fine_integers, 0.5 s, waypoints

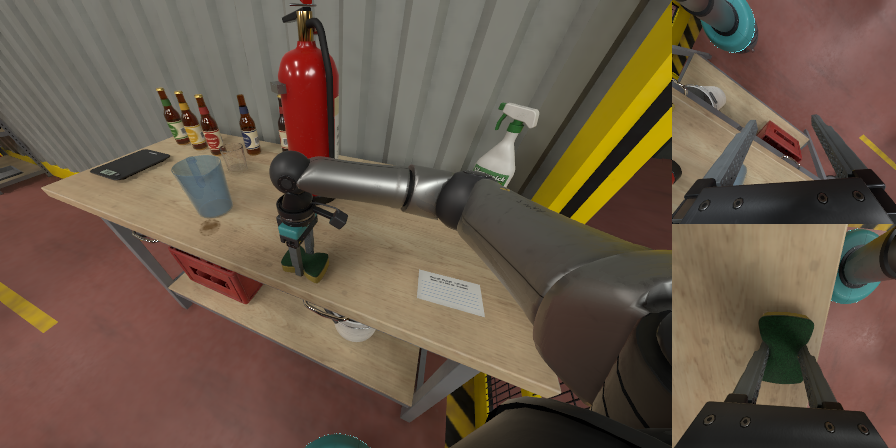R 415 -88 18, 1 0 -100, -71 71 -1, 40. L 420 349 240, 0 0 -100, 0 100 0, 80. Camera 88 -32 424, 69 -28 -67, -38 -93 0
41474,-8761,1815,-11964,28998,-59,4024,41950,34944,23963,5,-31412,-1,8000

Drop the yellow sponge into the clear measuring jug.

40165,-7883,1704,-12012,29073,17,3765,41900,34978,23951,5,-31413,0,8000
